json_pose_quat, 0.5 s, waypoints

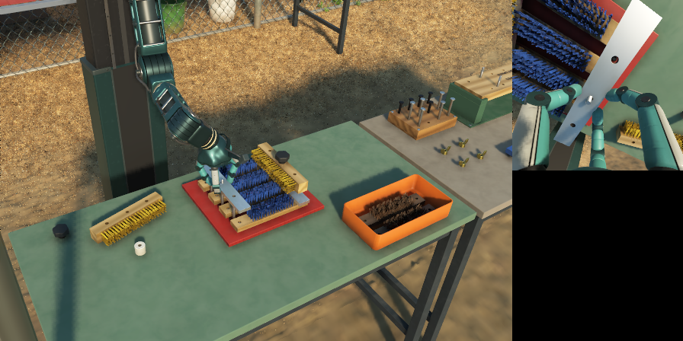R 452 10 100, 1 9 -100, -7 -99 -9, 37, tips 0 -36 153, 19 11 149, -19 11 149. Base. Camera 1438 -613 1044, -63 48 -61, 58 81 4
{"arm": {"position": [0.452, 0.010, 0.100], "rotation": [0.046, -0.998, 0.034, -0.004], "gripper": 0.037, "thumb": [0.000, -0.036, 0.153], "index": [0.019, 0.011, 0.149], "middle": [-0.019, 0.011, 0.149]}, "base": [0.000, 0.000, 0.000]}

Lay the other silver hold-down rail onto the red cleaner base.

{"arm": {"position": [0.452, 0.010, 0.046], "rotation": [0.047, -0.998, 0.034, -0.004], "gripper": 0.022, "thumb": [0.000, -0.018, 0.147], "index": [0.011, 0.006, 0.145], "middle": [-0.010, 0.005, 0.144]}}
